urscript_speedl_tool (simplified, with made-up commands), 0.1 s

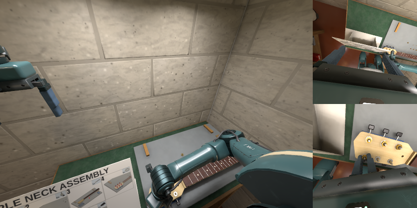R 14 582 152, -2 100 0, 68 1 73, 14. L -315 161 198, 0 100 0, 93 0 37, 110. Base. Head -22 32. Camera 649, 0 53 85, 100 0 0

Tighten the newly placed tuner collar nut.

right: speedl(in_tool([0.000, 0.000, 0.000, -0.02, 0.00, 2.08]), a=5)
right: rq_move(233)
left: speedl(in_tool([0.000, 0.000, 0.000, 0.00, 0.00, 0.00]), a=5)
left: rq_move(0)
set_base([0.000, 0.000, 0.00])
set_head([0.00, 0.00])
